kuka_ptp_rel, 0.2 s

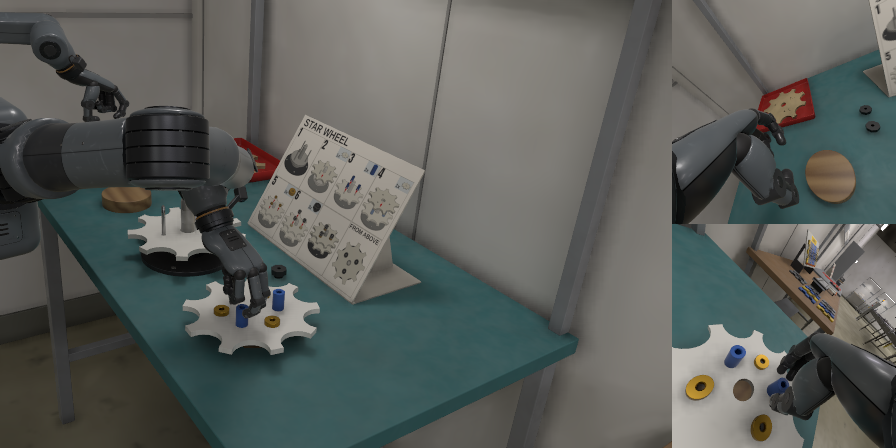R joints 104 100 -116 132 -111 94 -43, 372 -353 942, -1 -1 -100, 6 -100 1, 30, tips 17 23 124, 26 70 125, 6 70 124, -13 40 66. L joints 101 124 -98 124 -92 55 -138, 465 341 1068, 4 -13 -99, -97 -25 -1, 21, tips 17 -20 108, 26 -72 109, 6 -44 74, -13 -40 66. Torso joints 636. Base. Camera -216 -1130 1539, 65 64 -41, 72 -68 9

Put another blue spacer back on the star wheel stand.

R: PTP_REL {A1 2.25, A2 -1.19, A3 -3.59, A4 -0.31, A5 -0.21, A6 -1.23, A7 1.11}
L: PTP_REL {A1 0.03, A2 -0.04, A3 0.02, A4 -0.13, A5 0.11, A6 0.05, A7 -0.11}
